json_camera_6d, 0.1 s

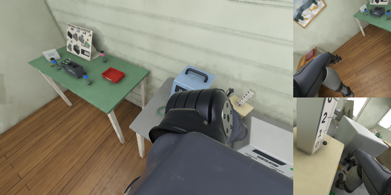R 555 158 786, 25 67 70, 53 51 -68, 14, tips 17 26 106, 18 66 108, 6 43 67, -10 42 58, -22 40 53. L -438 220 168, 0 64 77, 85 41 -34, 96, tips 15 12 123, 21 -106 124, 4 -106 125, -13 -107 122, -28 -104 102. Base. Head -58 50. Camera 738, 0 -64 -77
{"right": {"position": [0.555, 0.158, 0.786], "rotation": [0.810, -0.542, 0.226, 0.530, 0.510, -0.677], "gripper": 0.014, "thumb": [0.017, 0.026, 0.106], "index": [0.018, 0.066, 0.108], "middle": [0.006, 0.043, 0.067], "ring": [-0.010, 0.042, 0.058], "little": [-0.022, 0.040, 0.053]}, "left": {"position": [-0.438, 0.220, 0.168], "rotation": [0.531, -0.648, 0.546, 0.848, 0.406, -0.342], "gripper": 0.096, "thumb": [0.015, 0.012, 0.123], "index": [0.021, -0.106, 0.124], "middle": [0.004, -0.106, 0.125], "ring": [-0.013, -0.107, 0.122], "little": [-0.028, -0.104, 0.102]}, "base": [0.000, 0.000, 0.000], "head": [-1.011, 0.872]}

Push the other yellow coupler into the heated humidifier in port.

{"right": {"position": [0.546, 0.165, 0.781], "rotation": [0.793, -0.548, 0.265, 0.563, 0.495, -0.662], "gripper": 0.016, "thumb": [0.017, 0.025, 0.106], "index": [0.017, 0.069, 0.107], "middle": [0.006, 0.043, 0.072], "ring": [-0.010, 0.041, 0.062], "little": [-0.021, 0.040, 0.057]}, "left": {"position": [-0.438, 0.220, 0.168], "rotation": [0.531, -0.649, 0.545, 0.847, 0.406, -0.342], "gripper": 0.096, "thumb": [0.015, 0.012, 0.123], "index": [0.021, -0.106, 0.124], "middle": [0.004, -0.106, 0.125], "ring": [-0.013, -0.107, 0.122], "little": [-0.028, -0.104, 0.102]}, "base": [0.000, 0.000, 0.000], "head": [-1.008, 0.871]}
